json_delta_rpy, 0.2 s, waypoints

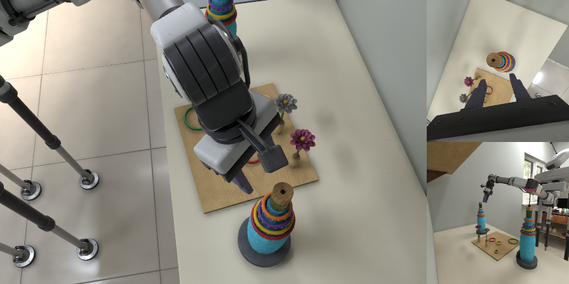R 764 -379 327, 30 -16 -94, -75 -65 -13, 50. Camera 682 -585 817, 4 47 -88, 99 -14 -3

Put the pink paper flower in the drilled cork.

{"arm": {"position": {"x": -1.0, "y": 8.7, "z": -9.0}, "rotation": {"roll": 4.1, "pitch": -1.3, "yaw": -9.0}, "grip": 0.43}}
